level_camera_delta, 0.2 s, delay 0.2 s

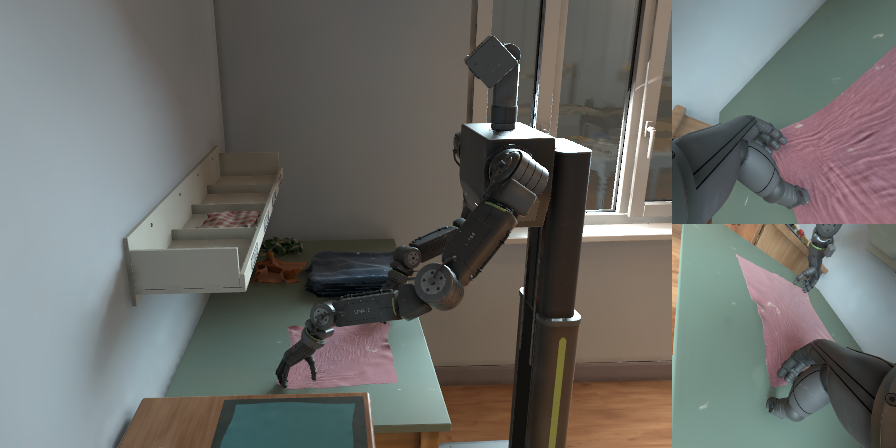R 143 854 1668, 0 100 -1, -76 -1 -65, 28, tips 13 19 104, 18 58 105, 4 60 105, -11 60 102, -23 62 92. L -115 850 1335, 10 99 0, 99 -10 2, 61, tips 12 -3 105, 17 -76 106, 3 -77 105, -11 -76 103, -23 -77 91. Base. Camera 867, -1 31 95, 100 2 0

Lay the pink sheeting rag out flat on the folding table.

R501503501500500500501t500500500i500501500m500499500r500500500l500500500 L496475497500500500499t500500500i501500500m500501500r500500500l500500500 B500500500
